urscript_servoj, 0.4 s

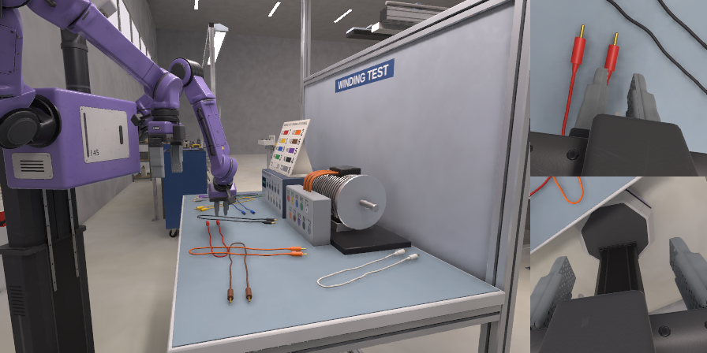R joints 151 25 50 126 -25 -71 88, 350 -78 259, 0 0 -100, 0 -100 0, 94. L joints 132 -11 7 114 -21 -48 170, 383 266 60, -21 45 -87, 91 42 0, 22. Torso joints 769. Base. Camera 708 -796 351, -14 98 -14, 99 14 -1
servoj([2.6405, 0.4411, 0.8640, 2.2045, -0.4301, -1.2422, 1.5283]) # right
rq_move(0) # right
servoj([2.3004, -0.1912, 0.1194, 1.9894, -0.3698, -0.8340, 2.9638]) # left
rq_move(195) # left
set_torso([0.769])
set_base([0.000, 0.000, 0.0000])

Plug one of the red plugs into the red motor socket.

servoj([2.1984, -0.2363, 0.0485, 2.0151, -0.4707, -0.6524, 2.9442]) # left
set_base([0.000, 0.000, 0.0001])
